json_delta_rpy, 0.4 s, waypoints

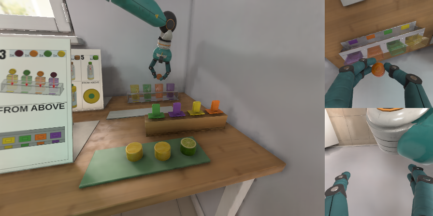R 132 -310 431, 20 -9 -97, 44 90 1, 126, tips 0 -75 146, 12 74 147, -12 74 147. L 521 562 134, 8 38 -92, -72 67 21, 21, tips 0 20 146, 12 -14 146, -12 -22 147. Base. Head 52 24. Camera 157 72 217, 57 72 -41, 78 -62 0

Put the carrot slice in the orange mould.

{"right": {"position": {"x": -0.1, "y": 0.0, "z": 0.0}, "index": {"index_x": 0.0, "index_y": -0.1, "index_z": 0.0}, "middle": {"middle_x": 0.0, "middle_y": -0.1, "middle_z": 0.0}}, "left": {"position": {"x": -0.8, "y": 0.6, "z": -7.0}, "rotation": {"roll": 0.0, "pitch": 0.0, "yaw": -0.1}, "grip": 0.05, "thumb": {"thumb_x": 0.0, "thumb_y": -3.0, "thumb_z": -1.0}, "index": {"index_x": 0.0, "index_y": 0.2, "index_z": 0.0}, "middle": {"middle_x": 0.0, "middle_y": 7.0, "middle_z": -2.0}}, "base": {"forward": 0.1, "left": 0.0, "turn_left": 0.0}}
